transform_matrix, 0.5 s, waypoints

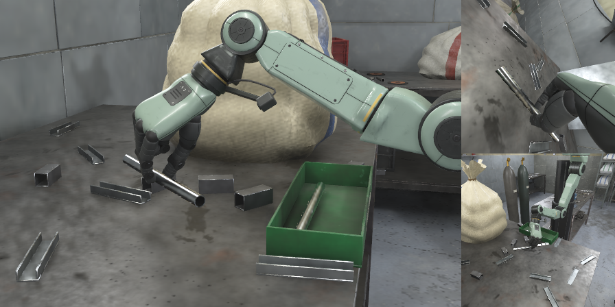R 514 -492 102, 4 -42 -91, 99 11 0, 4, tips 20 40 148, 21 72 150, 8 54 76, -13 51 68. Camera 839 339 373, -47 -84 -26, -87 49 -1
matrix: -0.097 0.994 0.042 0.514 0.903 0.105 -0.417 -0.492 -0.419 -0.002 -0.908 0.102; gripper: 0.004; thumb: 0.020 0.040 0.148; index: 0.021 0.072 0.150; middle: 0.008 0.054 0.076; ring: -0.013 0.051 0.068

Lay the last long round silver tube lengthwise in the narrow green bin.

matrix: 0.250 0.964 -0.087 0.412 0.870 -0.264 -0.416 -0.449 -0.424 0.028 -0.905 0.103; gripper: 0.000; thumb: 0.022 0.057 0.142; index: 0.024 0.055 0.144
